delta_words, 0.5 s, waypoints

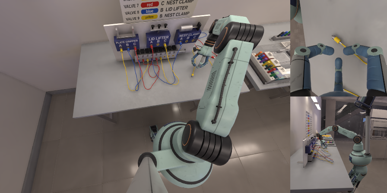R 394 601 482, -19 84 -50, 33 54 78, 24, tips 0 -20 132, 17 10 133, -17 10 133. Base. Head -9 68. Camera 661, 0 93 37, 100 0 0

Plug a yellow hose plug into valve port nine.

R left 12 down 48 near 28 tipaway 1 open 1t500500499i500500500m499500500 B500500500
